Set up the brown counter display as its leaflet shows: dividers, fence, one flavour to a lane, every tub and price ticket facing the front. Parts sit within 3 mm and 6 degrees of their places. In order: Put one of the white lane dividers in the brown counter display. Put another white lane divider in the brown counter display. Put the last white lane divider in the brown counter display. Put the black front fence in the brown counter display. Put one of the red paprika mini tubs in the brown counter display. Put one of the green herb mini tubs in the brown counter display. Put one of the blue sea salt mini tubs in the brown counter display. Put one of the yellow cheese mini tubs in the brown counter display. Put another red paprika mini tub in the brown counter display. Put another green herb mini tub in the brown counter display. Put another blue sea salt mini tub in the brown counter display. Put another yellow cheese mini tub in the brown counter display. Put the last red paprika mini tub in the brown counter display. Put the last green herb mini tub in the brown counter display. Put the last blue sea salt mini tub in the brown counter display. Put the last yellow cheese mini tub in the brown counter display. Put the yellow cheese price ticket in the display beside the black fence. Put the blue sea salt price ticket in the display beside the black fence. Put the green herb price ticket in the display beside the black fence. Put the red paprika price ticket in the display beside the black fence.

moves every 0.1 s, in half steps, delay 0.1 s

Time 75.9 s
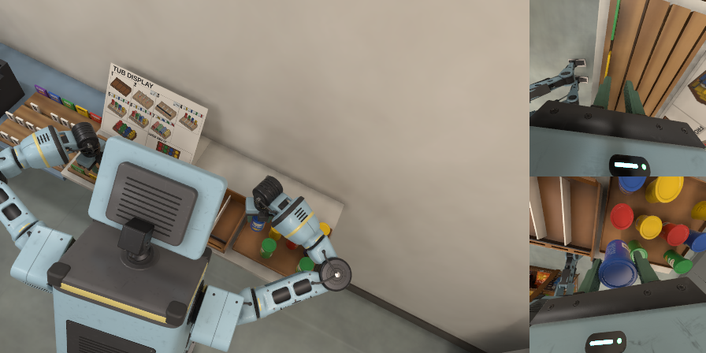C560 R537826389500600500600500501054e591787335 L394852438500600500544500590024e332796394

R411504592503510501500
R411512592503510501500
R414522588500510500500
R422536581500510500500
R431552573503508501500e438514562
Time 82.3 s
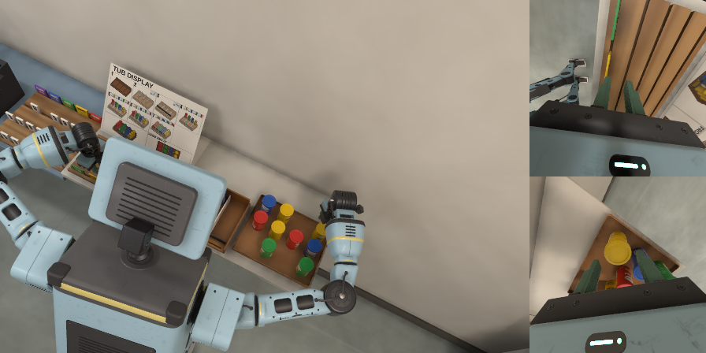C560 R607844389499600500520500402063e598795312 L394852438500600500544499590024e332796393

R500502500500588500500
R502502499500588500500
R502502499500588500500
R500504500500582500500e501494502
R500506500500572500500
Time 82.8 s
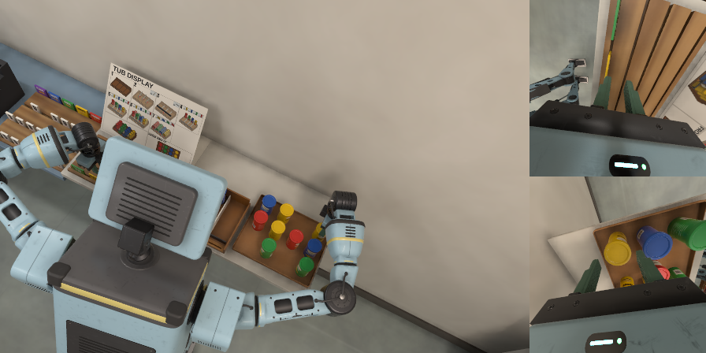C560 R608844389500600501442500418063e598795312 L394852438500600500544499590024e332796393

R500508500500556500500
R500512500498538501500
R501508502500518500500
hold
R500500500500500500500
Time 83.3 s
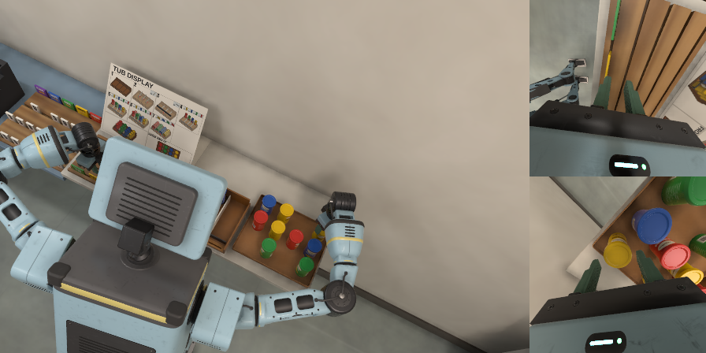C560 R607846389500600500416500445063e598795312 L394852438500600500544499590024e332796393

hold
R500502500
hold
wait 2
R499510498
R499524496
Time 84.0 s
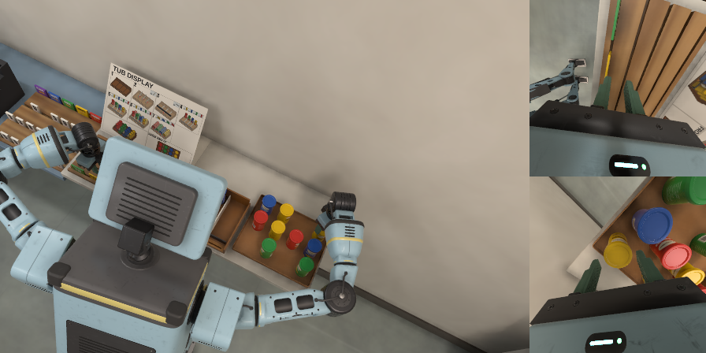C560 R608846389500600500416500445063e598795312 L394852438500600500544499590024e332796393

R499542498
R500550500
R500550500
R501538502
R499522503
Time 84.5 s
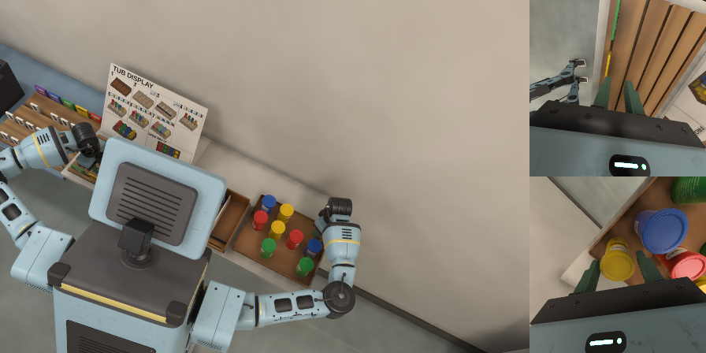C560 R607857388500600500416500445063e598798312 L394852438500600500544499590024e332796393

R498510501499500498483
R500504500
R500502500500500500500
hold
R500498500
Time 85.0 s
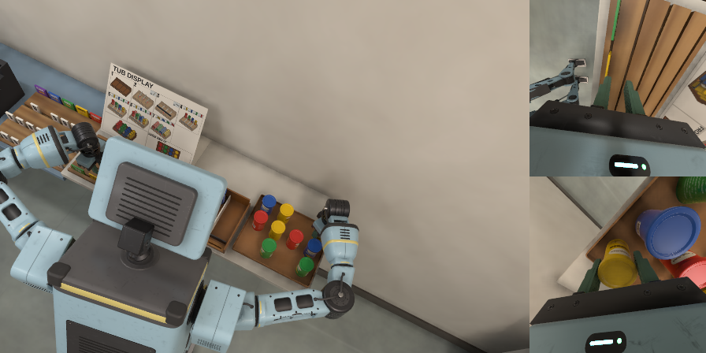C560 R607860389500600500417500445054e598799312 L394852438500600500544499590024e332796393

R502480499
R500452500
R492418501500502500500
R480396503500504500500
R460392509500508500500e498466511
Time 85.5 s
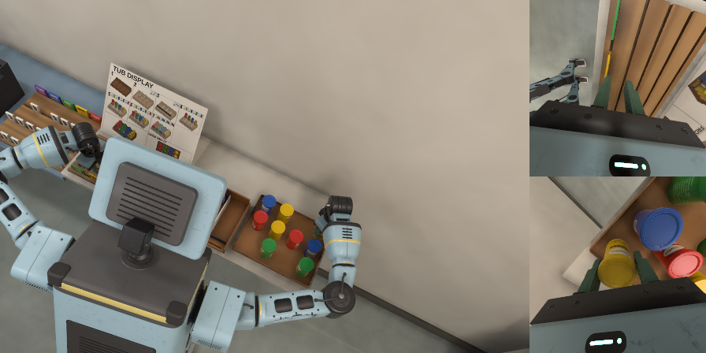C560 R607850389500600500416500446054e598797312 L394852438500600500544499590024e332796394

R439400515498512501500
R417420523498516501500
R400438529498520501500
R388456532500524500500
R384474531500524500500
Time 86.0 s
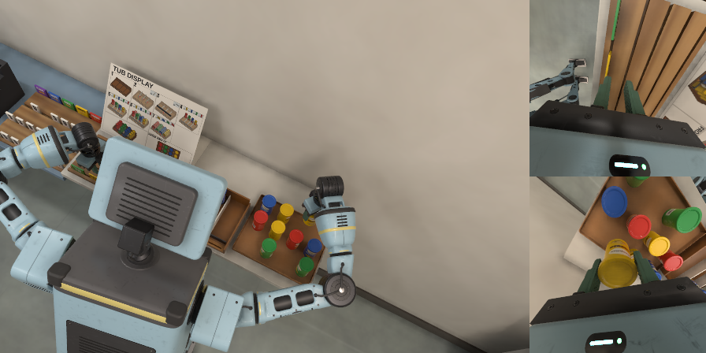C560 R586825395500600500409500459054e595789322 L394852438500600500544499590024e332796394

R382486534501524502500e483480556
R381494535501524502500
R381502535500524500500
R381510535500524500500
R382518534501526502500
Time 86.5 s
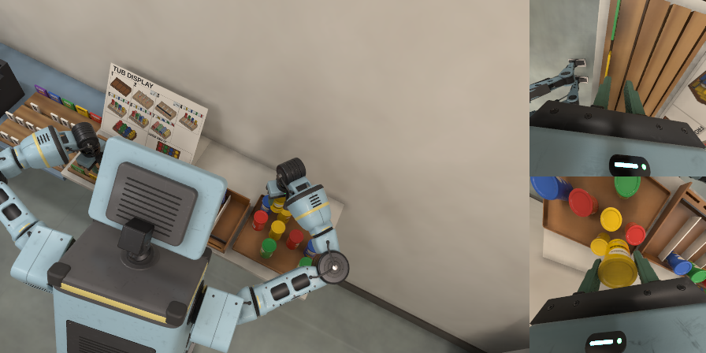C560 R553823403500600500402500480054e589785339 L394852438500600500544499590024e332796394

R384530533501524502500e459496571
R398548530500520500500e461504562
R417562525500518500500
R447576518503512501500
R471586509501506502500
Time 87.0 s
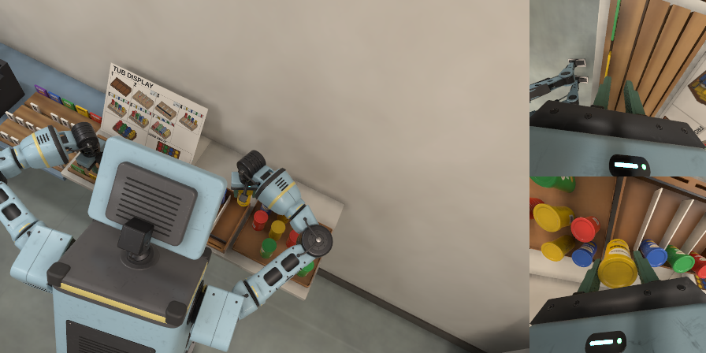C560 R528833410499600500400499498054e580786353 L394852438500600501544499590024e332796393

R489570504
R498550501
R501526502502500499500
hold
R500502500
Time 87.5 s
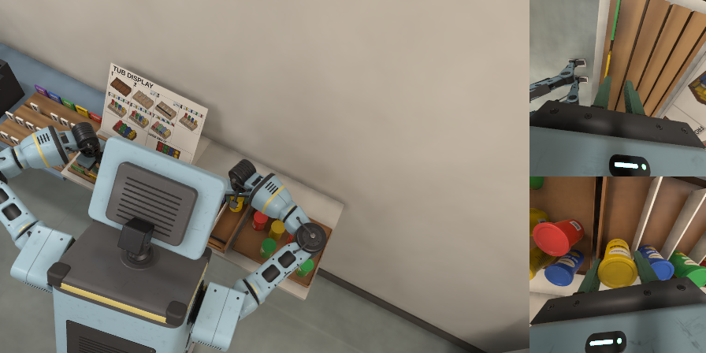C560 R524849411499600501400499501054e579794355 L394852438500600500544499590024e332796393

hold
hold
hold
R501502504
R503508507497500499500
R502520506
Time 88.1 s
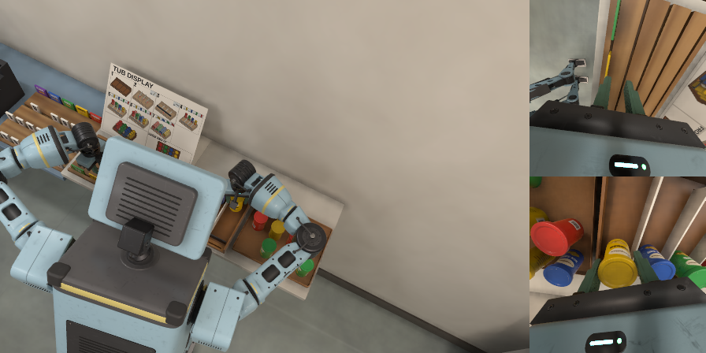C560 R524850412499600500400499501054e578794356 L394852438500600501544499590024e332796393

R501528504
R501528502
R501524504
R501518504
R501512502500500500515
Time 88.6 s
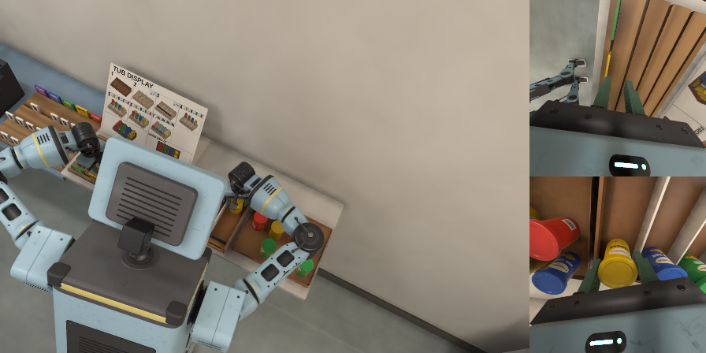C560 R525856413499600499400499501054e578798356 L394852438500600500544499590024e332796393

R500506500500500500509
hold
hold
R500496500
R500480500
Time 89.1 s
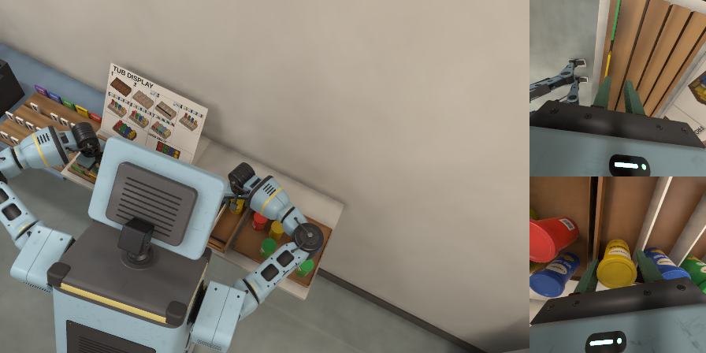C560 R525857413499600499400499501063e578798356 L394852438500600500544499590024e332796393

R500458500e500474500
R500440500e501462497
R503432497e499464498
R514444491
R529466480500498500500
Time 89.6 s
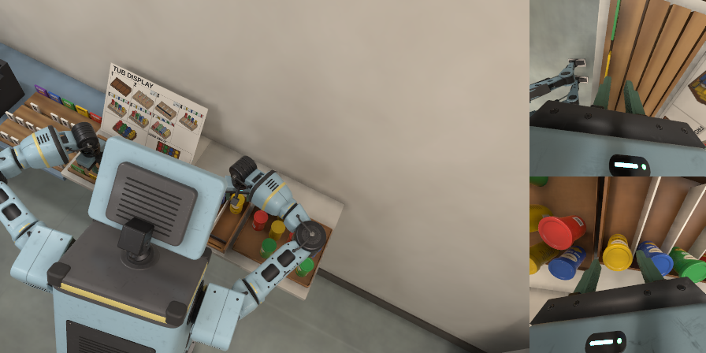C560 R526843412499600500400499501063e578790355 L394852438500600501544499590024e332796393

R558486461
R580496446500498500500
R583508443500498500500
R573518449
R549526466499498498500
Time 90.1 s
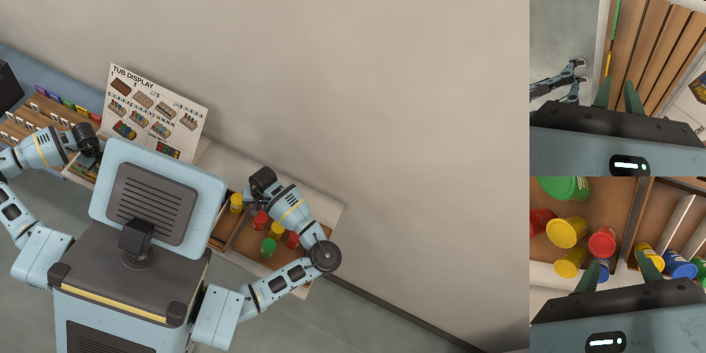C560 R543842401500600500400500499063e588791341 L394852438500600500544499590024e332796393

R526528484
R511520494
hold
hold
hold
hold
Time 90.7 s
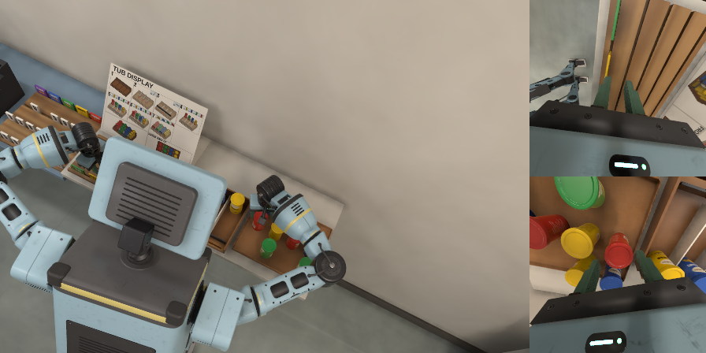C560 R548847397500600500400500498063e592794334 L394852438500600500544499590024e332796393

R496512500
R493524498
R496540500
R498548501e499512503
R500546500
R500534500
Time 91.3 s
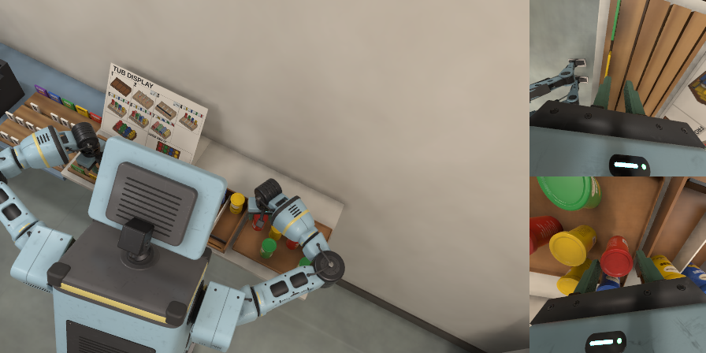C560 R547856397500600500400500498063e592797334 L394852438500600500544499590024e332796393

R501522502
R500510500500502500483
R500504500
hold
hold
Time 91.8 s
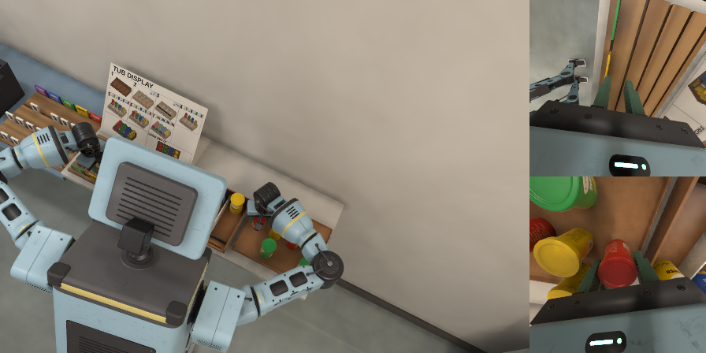C560 R547859397500600500400500499054e592798334 L394852438500600501544499590024e332796393

R500496500
R500476500
R500450500500498500500
R496416500500494500500
R488390502500486500500
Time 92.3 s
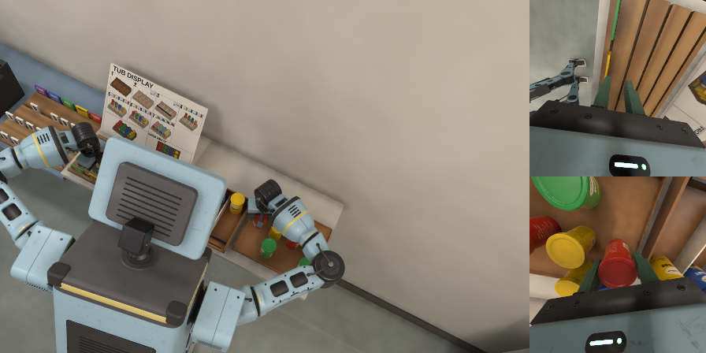C560 R547849397500600500400500497054e592795334 L394852438500600500544499590024e332796393

R471390509500468500500e486452525
R452406514500448500500e478456538
R435430520500428500500e469464553
R426452524500416500500e463472559
R420470526500410500500
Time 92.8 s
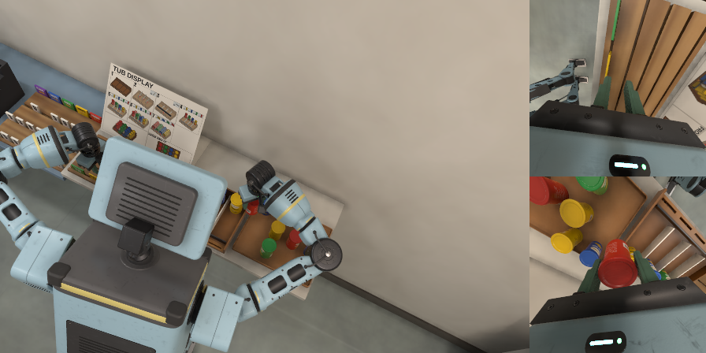C560 R533827401500600501415501447054e585784345 L394852438500600500544499590024e332796394

R416484527500406500500
R413494529500404500500
R413498531500406500500
R415498530500406500500
R414500528500404500500e440496555
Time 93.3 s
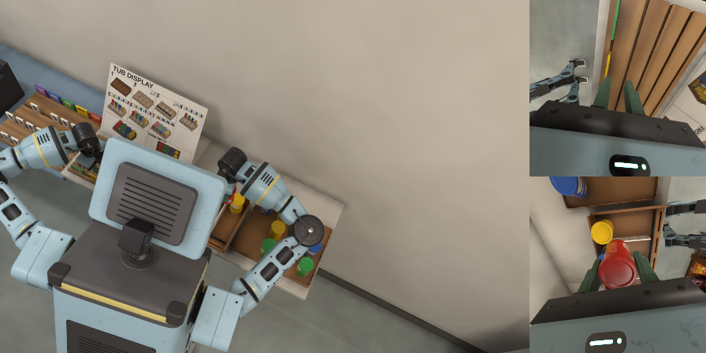C560 R510824409499600501487501401054e571784362 L394852438500600500544499590024e332796394

R416500526500404500500
R416498527500404500500
R414500528500406500500
R414502528500406500500
R414510528500404500500
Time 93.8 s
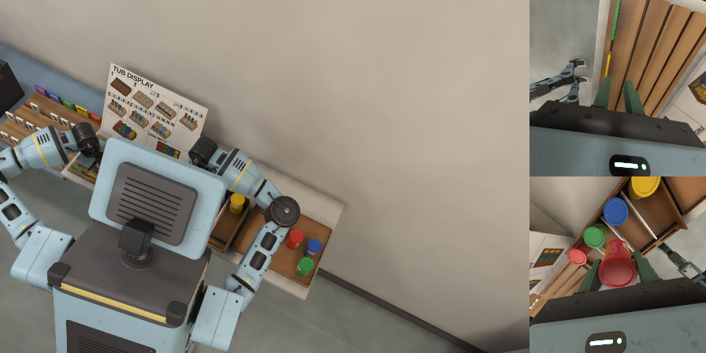C560 R487824416499600500568501427054e552784375 L394852438500600500544500590024e332796394

R416520527500406500500
R422536525500412500500
R430554524502422499500
R445576519502440499500
R464586513500460500500
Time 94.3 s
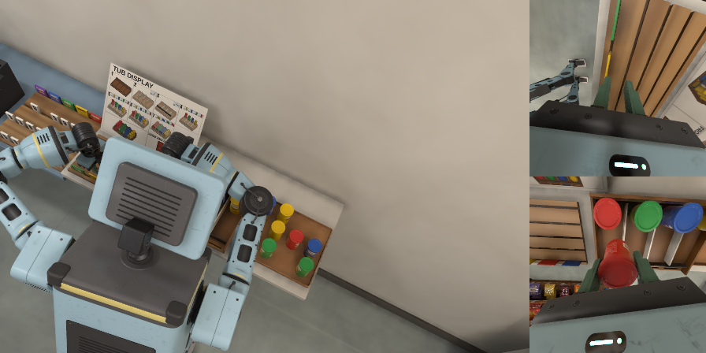C560 R467836422499600500600501493054e534791383 L394852438500600500544499590024e332796394

R483576506500478500500
R495556504
R500530500
hold
R500500500
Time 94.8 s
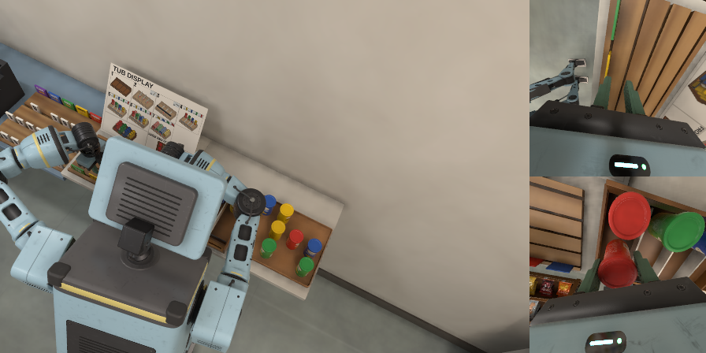C560 R465849423499600500600501503054e532798383 L394852438500600500544499590024e332796394

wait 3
R501502504502504499500
R502508506501508497500
R502518506501506497500
R501526502
R500526500
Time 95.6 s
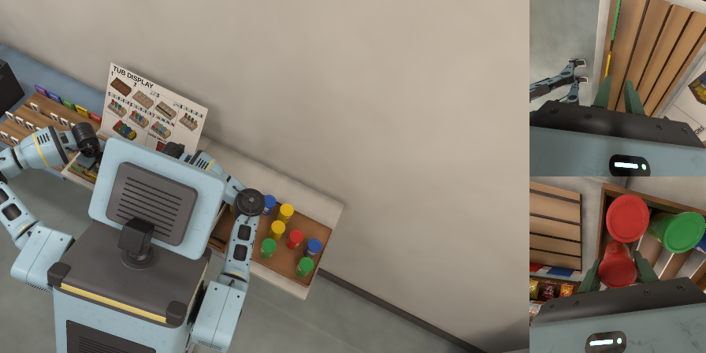C560 R465851424500600501600500499054e532798383 L394852438500600500544499590024e332796393

R501520502
R501514504
R501510504
R501508502
R500506500500500500514
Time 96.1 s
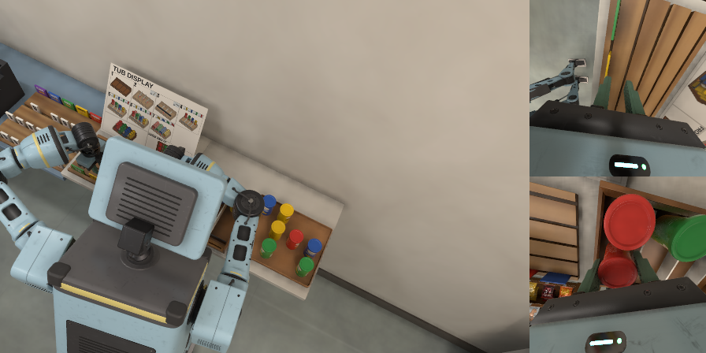C560 R466856424500600501600500499054e532801383 L394852438500600500544499590024e332796393

R500504500500500500509
hold
hold
R500496500
R500478500
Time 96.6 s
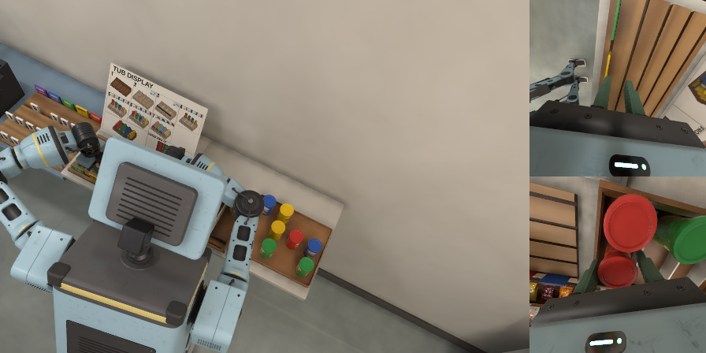C560 R466857424500600501600500499063e532801383 L394852438500600500544499590024e332796393

R500454500
R499436498
R505434496
R520450486500508500500
R543468473500518500500e550478485
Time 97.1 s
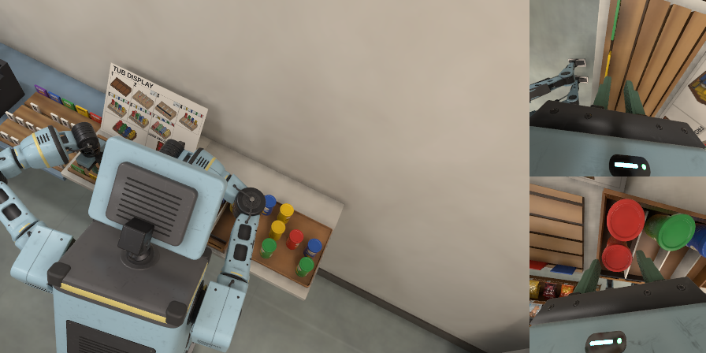C560 R466845424500600502600500499063e532795383 L394852438500600500544499590024e332796393

R571482456500528500500
R596488442500538500500
R607496434498544501500
R610498430498546501500
R609500431498544501500
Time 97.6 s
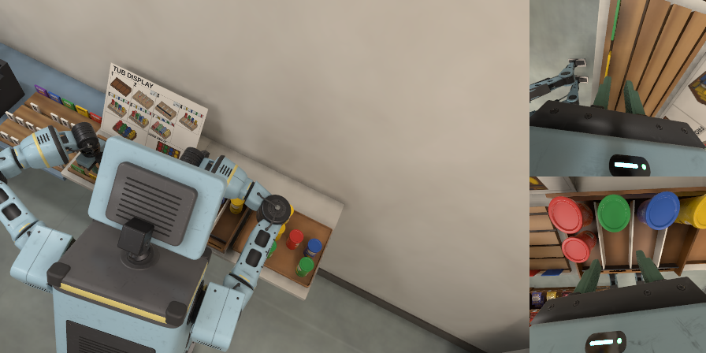C560 R489839410500600501594500467063e560793372 L394852438500600500544499590024e332796393

R610502430498544501500
R610502430498546501500
R609504431498546501500e592502399
R610506430498546501500e582498390
R610506430498544501500
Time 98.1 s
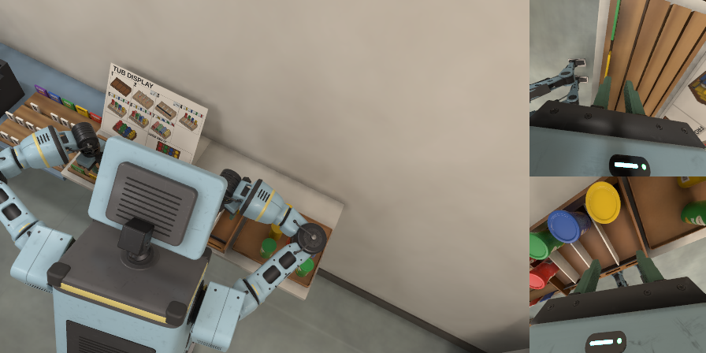C560 R519840392500600501573501431063e585794347 L394852438500600500544499590024e332796393

R609506431500544500500
R607512432500544500500
R600516436498542501500
R589520443498538501500
R567522457497528499500
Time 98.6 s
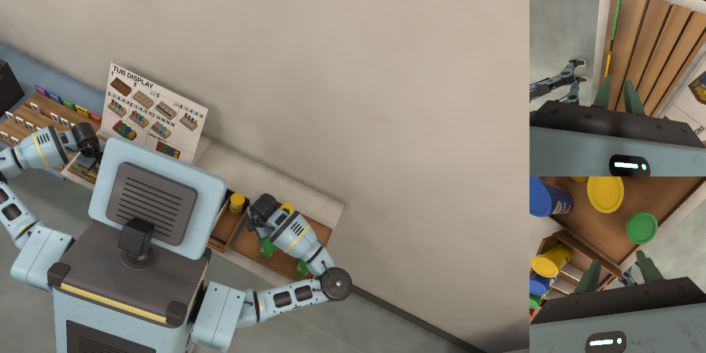C560 R547842375499600500540501408063e597797313 L394852438500600500544499590024e332796393

R541524474499516498500
R518516491500508500500
R506506498500502500500
hold
R500500500
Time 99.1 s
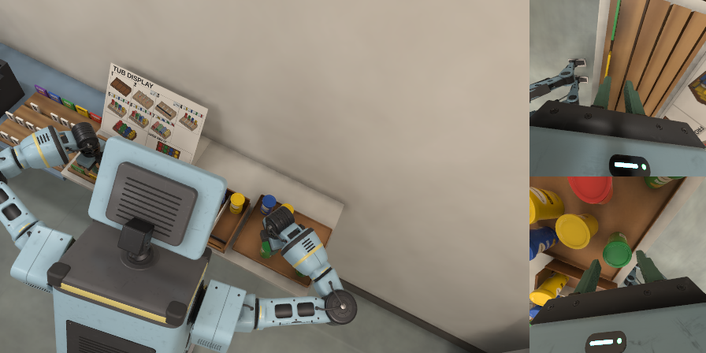C560 R555846370500600500530500405063e598798306 L394852438500600500544499590024e332796393

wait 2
R500512500
R503524501
R504538500
R502548499
R500544500
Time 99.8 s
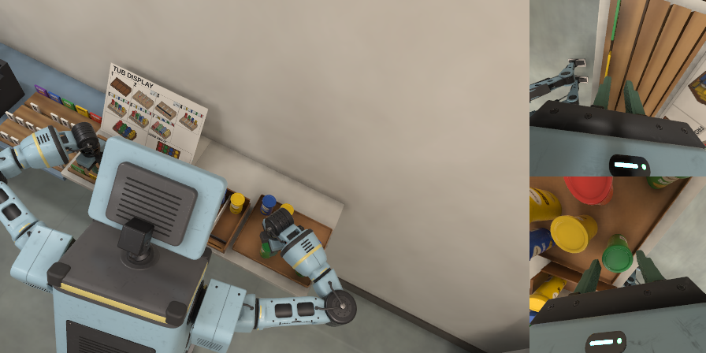C560 R555851370500600500530500405063e598799306 L394852438500600500544499590024e332796393

R500534500
R500520500
R500510500500500500483
hold
hold
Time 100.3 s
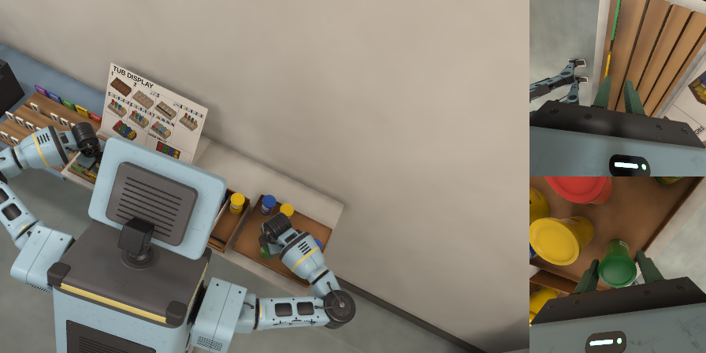C560 R555859370500600500530500405055e598801306 L394852438500600500544499590024e332796393

hold
R500496500
R500480500
R500458500500500500504
R494436502500498500500e499476509
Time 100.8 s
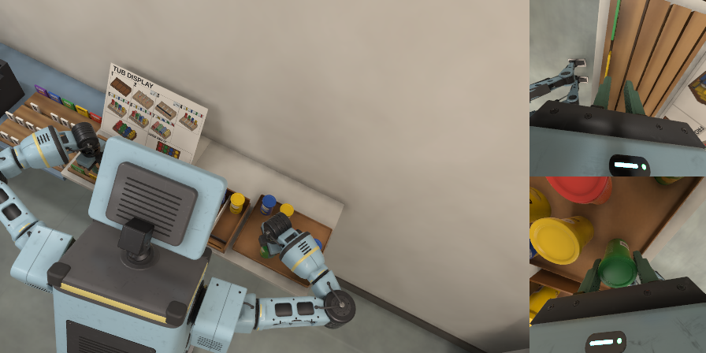C560 R555856370500600500530500405053e598800305 L394852438500600500544499590024e332796393

R486420508500494500500
R465422522500484500500
R441434537500476500500
R419450552500466500500
R406462561500460500500e469478621
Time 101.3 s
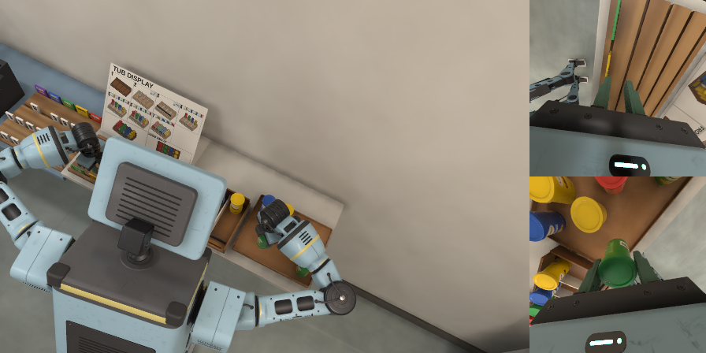C560 R546838376500600501543501410054e596794322 L394852438500600500544500590024e332796393

R401474565500458500500e457480623
R398484564500458500500e447484619
R398492564500458500500e437488611
R398498564501458502500e430494604
R396500565503458501500e425496595
